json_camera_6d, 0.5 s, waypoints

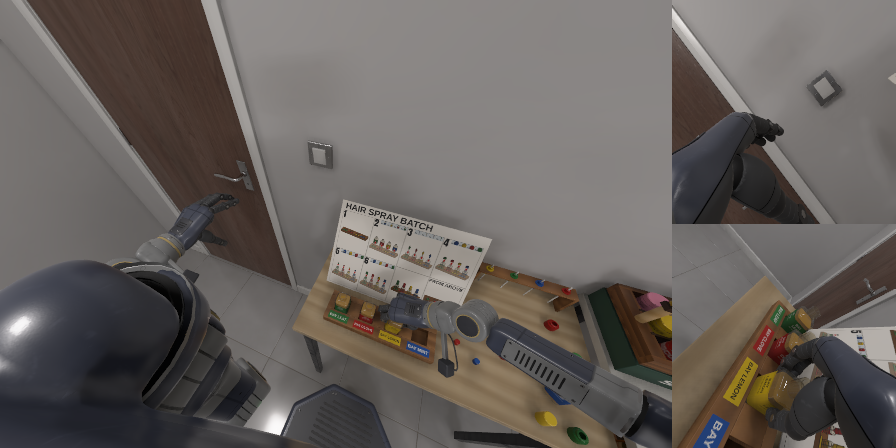R 172 279 645, 1 53 85, -93 -31 20, 37, tips 15 21 124, 23 73 125, 6 73 125, -10 43 56, -22 42 51. L -286 -6 596, 27 -1 96, -27 96 9, 96, tips 15 12 123, 21 -106 124, 4 -106 125, -13 -107 122, -28 -104 102. Base. Camera 731, 0 -67 -74
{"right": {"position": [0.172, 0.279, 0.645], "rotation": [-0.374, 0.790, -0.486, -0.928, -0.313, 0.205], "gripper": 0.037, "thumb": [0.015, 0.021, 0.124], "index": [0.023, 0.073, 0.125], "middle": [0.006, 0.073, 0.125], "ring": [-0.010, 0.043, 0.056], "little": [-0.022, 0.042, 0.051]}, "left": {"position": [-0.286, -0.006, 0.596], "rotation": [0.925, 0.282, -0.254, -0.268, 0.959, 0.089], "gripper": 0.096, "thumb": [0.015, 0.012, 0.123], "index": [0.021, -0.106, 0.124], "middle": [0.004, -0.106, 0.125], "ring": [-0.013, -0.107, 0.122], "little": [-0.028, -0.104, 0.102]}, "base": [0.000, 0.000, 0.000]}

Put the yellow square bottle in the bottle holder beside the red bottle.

{"right": {"position": [0.169, 0.283, 0.649], "rotation": [-0.368, 0.810, -0.457, -0.929, -0.294, 0.225], "gripper": 0.022, "thumb": [0.016, 0.039, 0.120], "index": [0.022, 0.064, 0.123], "middle": [0.006, 0.064, 0.122], "ring": [-0.010, 0.043, 0.056], "little": [-0.021, 0.041, 0.052]}, "left": {"position": [-0.286, -0.006, 0.595], "rotation": [0.925, 0.282, -0.254, -0.268, 0.959, 0.089], "gripper": 0.096, "thumb": [0.015, 0.012, 0.123], "index": [0.021, -0.106, 0.124], "middle": [0.004, -0.106, 0.125], "ring": [-0.013, -0.107, 0.122], "little": [-0.028, -0.104, 0.102]}, "base": [0.000, 0.001, 0.000]}
